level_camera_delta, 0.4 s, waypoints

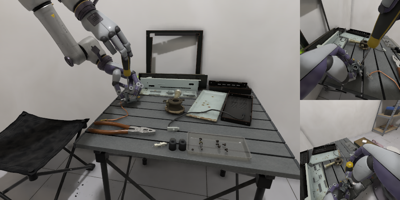R -80 126 657, 44 83 34, 49 9 -87, 19, tips 14 33 136, 24 68 138, 5 69 138, -11 28 71. L -82 297 710, 19 78 -59, -95 0 -30, 30, tips 17 -29 136, 24 -73 137, 6 -78 137, -11 -28 70. Camera 320, 0 40 91, 100 1 0

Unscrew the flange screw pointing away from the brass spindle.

R500502499500500500485t502524492i499488496m500485493r500500500 L499505498500500500485t497479494i501505499m499517493r500500500
